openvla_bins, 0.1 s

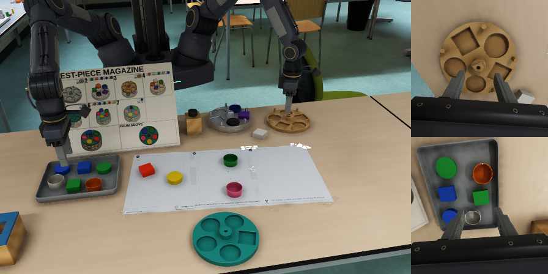R -411 56 1059, 3 84 53, 14 53 -84, 53. L 322 -120 1393, 3 85 53, -28 52 -81, 52. Base. Camera 722, -3 -85 -53

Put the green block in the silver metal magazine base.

129 138 133 127 126 126 123 128 128 128 128 128 127 117 128 128 128
